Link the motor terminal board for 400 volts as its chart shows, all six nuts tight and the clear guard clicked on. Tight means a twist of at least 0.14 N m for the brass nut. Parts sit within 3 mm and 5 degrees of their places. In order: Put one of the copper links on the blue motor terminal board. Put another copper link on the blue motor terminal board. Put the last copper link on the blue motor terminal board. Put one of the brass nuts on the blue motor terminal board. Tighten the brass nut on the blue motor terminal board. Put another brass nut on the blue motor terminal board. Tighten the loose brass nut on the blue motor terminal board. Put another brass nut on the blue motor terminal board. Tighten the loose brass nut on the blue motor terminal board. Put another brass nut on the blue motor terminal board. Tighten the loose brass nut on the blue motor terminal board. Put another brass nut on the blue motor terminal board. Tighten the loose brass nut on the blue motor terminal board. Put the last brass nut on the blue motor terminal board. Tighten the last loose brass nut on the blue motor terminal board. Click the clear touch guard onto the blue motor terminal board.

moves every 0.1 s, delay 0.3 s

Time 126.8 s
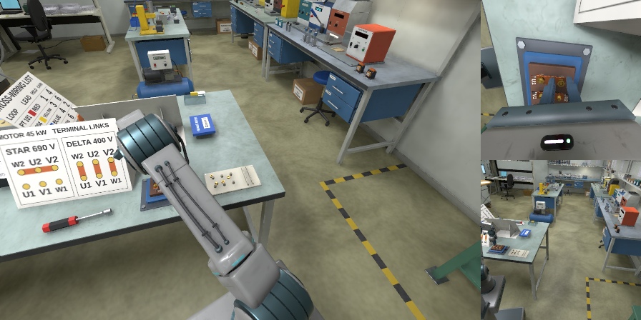C543 R414671405500600499438501578021e456571340

R501499501500440500500
R500499501500440500500
R500500500500440500500e516500512
R500500499500440500500
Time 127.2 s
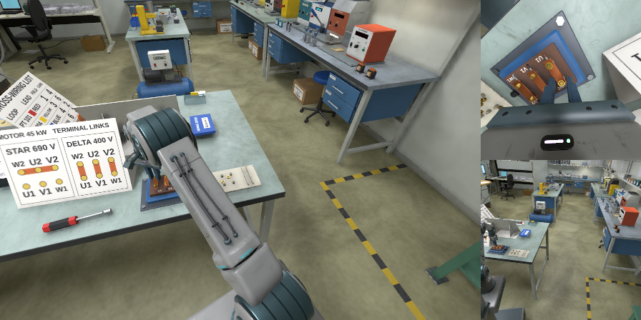C543 R415670405500600499401500512021e461570343

R500500500500440500500
R500500500500440500500
R500500500500440500500
R500500499500440500500
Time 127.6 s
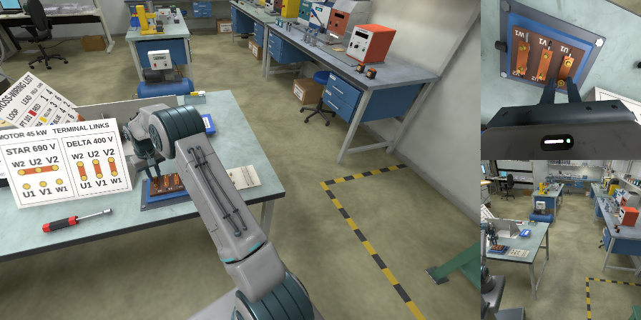C543 R414670405500600499429499430021e467570348

R500500500500440500500
R500500500500440500500
R501500500501440500500
R501500500500440500500
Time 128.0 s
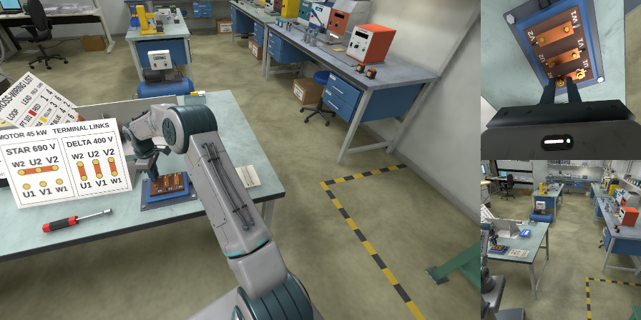C543 R414670405500600499510499401021e472571352

R500500500500440500500
R499500500500440500500
R500500499500441500500e513509511
R500500500500447500500
